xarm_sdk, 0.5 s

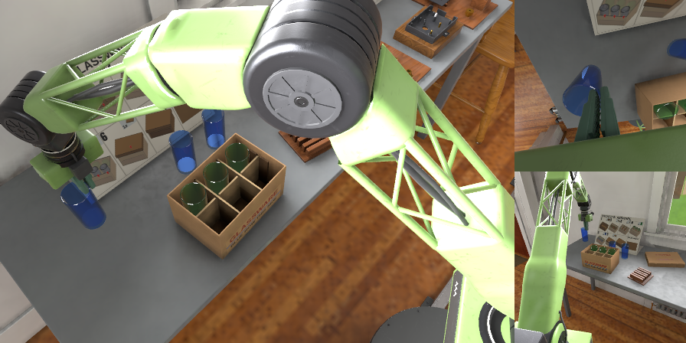R 973 97 179, 0 0 -100, -30 -95 0, 5. Base. Camera 491 384 907, 20 -52 -83, -93 -38 1
arm.set_servo_cartesian([972.5, 96.8, 178.6, 179.9, 0.1, -17.6])
arm.set_gripper_position(40)
base.move(0.0, 0.0, 0.0)

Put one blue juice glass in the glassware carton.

arm.set_servo_cartesian([970.8, 96.0, 195.0, 179.9, 0.1, -17.6])
arm.set_gripper_position(0)
base.move(-0.1, 0.0, 0.0)
